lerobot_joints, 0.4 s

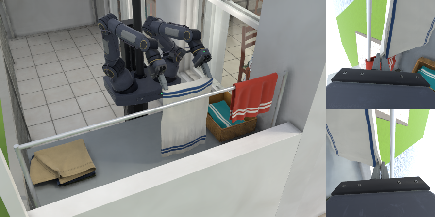R joints -36 23 -19 77 145 -40 -60, 639 -134 1289, 79 0 -62, 62 0 79, 3. L joints -69 58 -98 75 58 49 -112, 638 99 1290, 79 0 -61, -61 -1 -79, 3. Torso joints 568. Base. Camera 1794 -693 2143, -72 34 -60, 43 90 0
{"right_j1.pos": -36.3, "right_j2.pos": 22.7, "right_j3.pos": -19.3, "right_j4.pos": 76.9, "right_j5.pos": 144.7, "right_j6.pos": -39.8, "right_j7.pos": -59.8, "right_grip.pos": 3, "left_j1.pos": -68.8, "left_j2.pos": 58.3, "left_j3.pos": -98.0, "left_j4.pos": 75.5, "left_j5.pos": 58.1, "left_j6.pos": 49.3, "left_j7.pos": -111.8, "left_grip.pos": 3, "t1.pos": 568.1, "forward.pos": 0.0, "left.pos": 0.0, "turn_left.pos": 0.0}

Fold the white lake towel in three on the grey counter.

{"right_j1.pos": -34.9, "right_j2.pos": 23.1, "right_j3.pos": -18.2, "right_j4.pos": 78.5, "right_j5.pos": 146.1, "right_j6.pos": -41.2, "right_j7.pos": -60.5, "right_grip.pos": 1, "left_j1.pos": -68.5, "left_j2.pos": 58.5, "left_j3.pos": -96.5, "left_j4.pos": 76.9, "left_j5.pos": 57.0, "left_j6.pos": 50.9, "left_j7.pos": -111.5, "left_grip.pos": 1, "t1.pos": 568.1, "forward.pos": 0.0, "left.pos": 0.0, "turn_left.pos": 0.0}
